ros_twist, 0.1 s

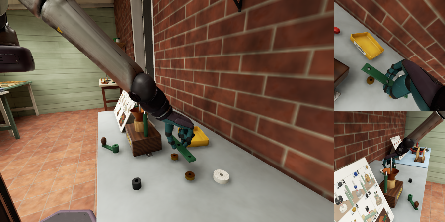R 437 -498 84, 3 -1 -100, 93 -37 3, 19, tips 15 30 124, 24 64 125, 6 64 125, -10 43 56, -22 42 51. Base. Camera 93 -791 348, 67 68 -31, 71 -71 -2

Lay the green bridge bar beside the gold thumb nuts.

twist: {linear: {x: -0.003, y: -0.019, z: -0.119}, angular: {x: 0.00, y: 0.00, z: 0.00}}
gripper: {position: 0.004}
thumb: {thumb_x: 0.000, thumb_y: 0.000, thumb_z: 0.000}
index: {index_x: 0.000, index_y: 0.000, index_z: 0.000}
middle: {middle_x: 0.000, middle_y: 0.000, middle_z: 0.000}
ring: {ring_x: 0.000, ring_y: 0.000, ring_z: 0.000}
little: {little_x: 0.000, little_y: 0.000, little_z: 0.000}
cmd_vel: {linear: {x: 0.000, y: 0.000}, angular: {z: 0.00}}
